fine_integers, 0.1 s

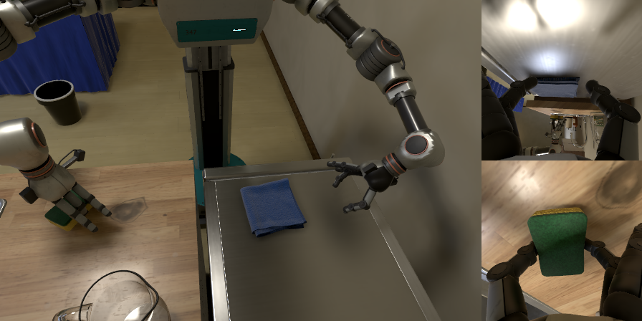R 578 -458 960, 1 2 -100, 60 80 2, 52, tips 0 -38 145, 23 98 133, 0 32 147, -23 98 133. L 661 271 924, -7 -59 -81, 99 -12 0, 69, tips 0 44 145, 23 -103 129, 0 -42 146, -23 -103 129. Base. Camera 1025 -161 1578, -63 19 -75, 23 97 6
57812,-45751,95991,9907,29732,366,5202,0,-3796,14509,2303,9805,13318,0,3176,14674,-2303,9795,13328,66129,27098,92366,19827,17550,-6433,6905,0,4437,14497,2303,-10257,12926,0,-4238,14647,-2303,-10270,12873,0,0,0

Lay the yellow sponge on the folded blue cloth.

57815,-45715,98108,9913,29755,351,3178,0,-3108,14451,2303,9217,13761,0,2009,14437,-2303,9235,13737,66119,27113,92355,19826,17549,-6432,6934,0,4396,14488,2303,-10250,12936,0,-4273,14649,-2303,-10278,12864,9,2,2
